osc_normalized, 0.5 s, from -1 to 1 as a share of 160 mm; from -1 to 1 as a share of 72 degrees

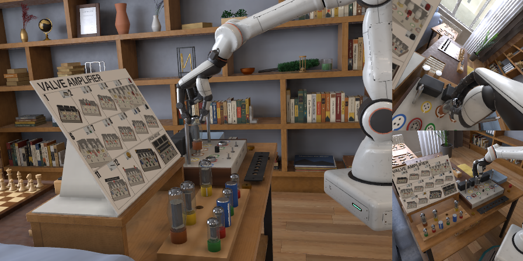R 568 -239 965, 0 0 -100, 84 -54 0, 23, tips 21 42 176, 34 86 179, 9 86 178, -14 61 80, -31 59 72. Base. Camera 700 1028 1178, -10 -98 -20, -99 12 -6

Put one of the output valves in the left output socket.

[0.003, -0.001, -0.055, 0.002, -0.001, -0.012, 0.89, 0.000, 0.000, 0.000, 0.000, 0.000, 0.000, 0.000, 0.000, 0.000, 0.000, 0.000, 0.000, 0.000, 0.000, 0.000, 0.000, 0.000, 0.000]
